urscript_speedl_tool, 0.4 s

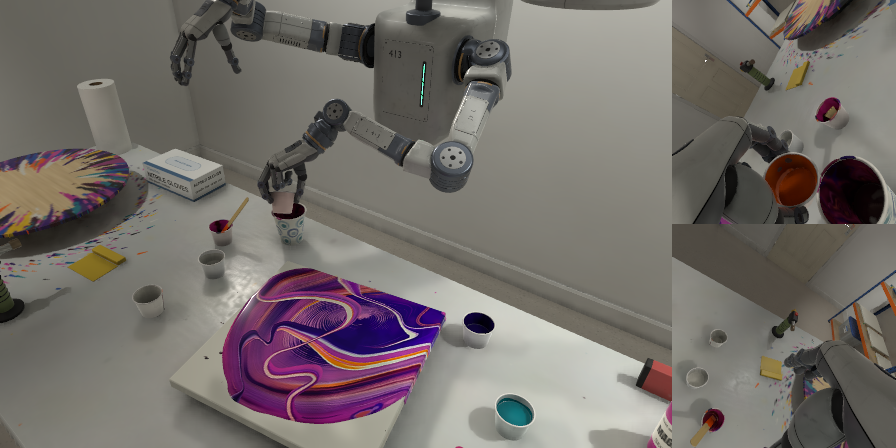R -263 277 988, 0 100 0, -79 0 -61, 96, tips 15 -12 123, 21 106 124, 4 106 125, -13 107 122, -28 104 102. L -134 542 938, -14 97 -20, 97 18 18, 44, tips 15 -15 124, 24 -75 125, 6 -73 125, -10 -42 57, -22 -41 52. Camera 683, -1 55 83, 100 2 0

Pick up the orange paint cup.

speedl(in_tool([0.000, 0.000, 0.000, 0.00, 0.00, 0.00]), a=5) # right
rq_move(0) # right
set_thumb([0.000, 0.000, 0.000]) # right
set_index([0.000, 0.000, 0.000]) # right
set_middle([0.000, 0.000, 0.000]) # right
set_ring([0.000, 0.000, 0.000]) # right
set_little([0.000, 0.000, 0.000]) # right
speedl(in_tool([0.003, -0.001, 0.001, 0.01, -0.07, 0.01]), a=5) # left
rq_move(178) # left
set_thumb([0.000, 0.000, 0.000]) # left
set_index([0.000, 0.000, 0.000]) # left
set_middle([0.000, 0.000, 0.000]) # left
set_ring([0.000, 0.000, 0.000]) # left
set_little([0.000, 0.000, 0.000]) # left
